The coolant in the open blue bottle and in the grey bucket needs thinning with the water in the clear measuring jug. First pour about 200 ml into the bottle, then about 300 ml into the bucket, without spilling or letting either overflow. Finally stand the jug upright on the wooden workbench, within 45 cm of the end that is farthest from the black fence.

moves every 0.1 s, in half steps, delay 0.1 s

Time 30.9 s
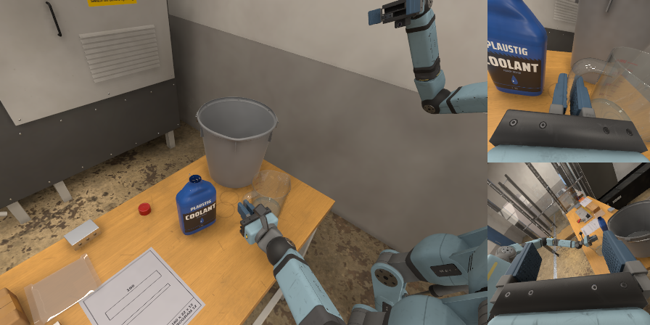C540 R605526453422507438446543572094e704601481 L510647370444503583583497556009e560607243

L502534500
L500518500
hold
hold
L502504500
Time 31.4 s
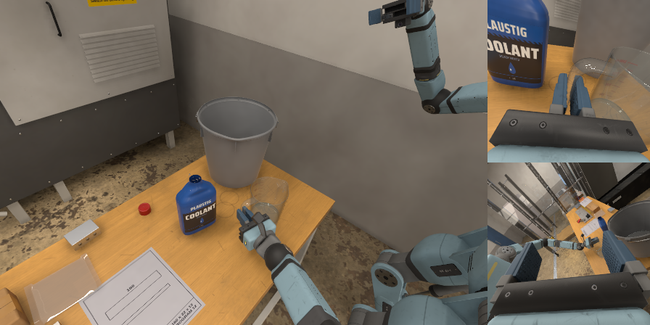C540 R605526453422507438446543572094e704601481 L510653370444503583583496556009e560609245

L500500500500500498500
hold
hold
hold
hold
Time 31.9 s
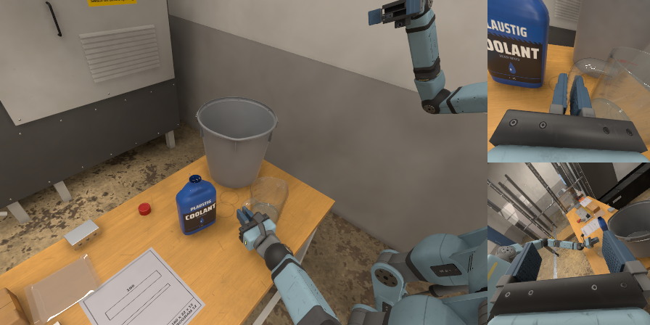C540 R605526453422507438446543572094e704601481 L510653370444503583583495556009e560609245

hold
hold
hold
L500498500500500498523
L500500500500500500500
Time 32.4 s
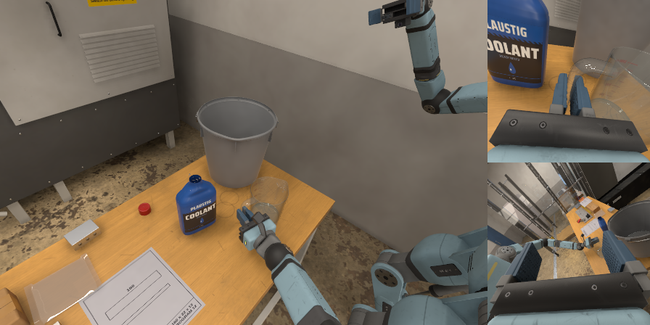C540 R605526453422507438446543572094e704601481 L510653370444503583583496556009e560609245

hold
hold
hold
L506500491
L515502479
